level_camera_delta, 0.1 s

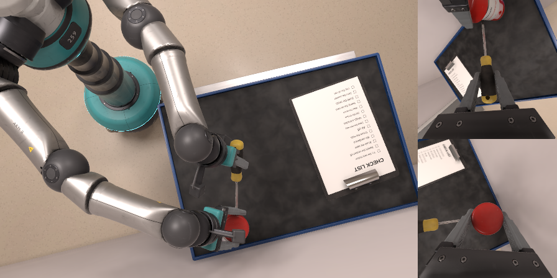R 72 835 -130, 53 84 -13, -23 0 -97, 64. L 69 821 24, 41 90 -13, -88 43 21, 32. Camera 1005, 0 100 10, 100 0 0

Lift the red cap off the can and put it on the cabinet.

R500501501500500500491 L501499498499500500468
